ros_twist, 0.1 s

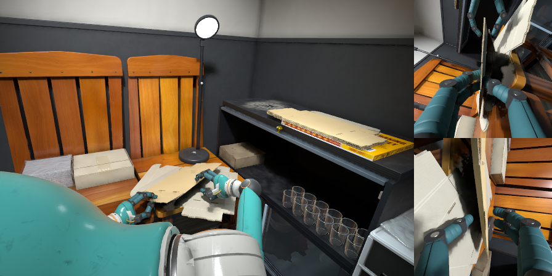R 740 -117 110, 52 77 -37, 18 32 93, 35, tips 0 -26 145, 12 25 146, -12 27 146. L 631 47 87, 90 -44 -1, -15 -27 -95, 0, tips 0 5 145, 12 -7 146, -12 -7 146. Base. Camera -41 -242 626, 92 13 -37, 17 -98 5

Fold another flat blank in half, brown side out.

right_twist: {linear: {x: 0.054, y: 0.074, z: -0.032}, angular: {x: 0.03, y: 0.04, z: 0.00}}
right_gripper: {position: 0.026}
right_thumb: {thumb_x: 0.000, thumb_y: 0.014, thumb_z: 0.000}
right_index: {index_x: 0.000, index_y: -0.014, index_z: 0.000}
right_middle: {middle_x: 0.000, middle_y: -0.010, middle_z: 0.000}
left_twist: {linear: {x: 0.000, y: 0.000, z: 0.000}, angular: {x: 0.00, y: 0.00, z: 0.00}}
left_gripper: {position: 0.000}
left_thumb: {thumb_x: 0.000, thumb_y: 0.000, thumb_z: 0.000}
left_index: {index_x: 0.000, index_y: 0.000, index_z: 0.000}
left_middle: {middle_x: 0.000, middle_y: 0.000, middle_z: 0.000}
cmd_vel: {linear: {x: 0.000, y: 0.000}, angular: {z: 0.00}}
